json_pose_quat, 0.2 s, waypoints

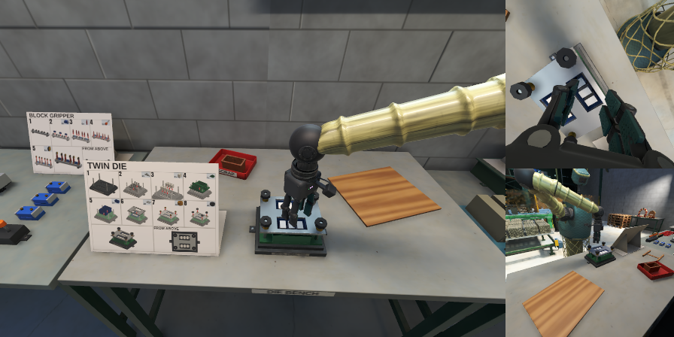R 556 -135 170, 0 -1 -100, -61 80 -1, 48. Base. Camera 137 -2 660, 79 -1 -62, -1 -100 0
{"arm": {"position": [0.556, -0.135, 0.170], "rotation": [0.001, 0.319, -0.948, 0.005], "gripper": 0.048}, "base": [0.000, 0.000, 0.000]}

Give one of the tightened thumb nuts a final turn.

{"arm": {"position": [0.557, -0.107, 0.169], "rotation": [-0.001, 0.532, -0.847, 0.001]}}
